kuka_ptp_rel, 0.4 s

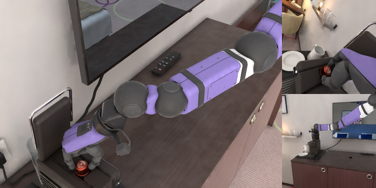R joints 20 52 41 32 -52 -3, 679 -339 1148, 4 -6 -100, 65 -75 7, 13, tips 16 23 121, 16 68 123, 7 32 70, -8 29 65, -17 31 57. Torso joints 518. Camera 953 51 1779, -60 -45 -66, -60 80 0

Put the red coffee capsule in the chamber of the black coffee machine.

PTP_REL {A1 -0.06, A2 -0.45, A3 1.73, A4 0.62, A5 -0.83, A6 -0.72}
GRIP(17.2)
SET_thumb({thumb_x -0.4, thumb_y 0.1, thumb_z 0.4})
SET_index({index_x -0.1, index_y 0.9, index_z 0.1})
SET_middle({middle_x -0.4, middle_y 2.5, middle_z 7.8})
SET_ring({ring_x -0.1, ring_y 0.9, ring_z 7.1})
SET_little({little_x -0.7, little_y 0.5, little_z 6.7})
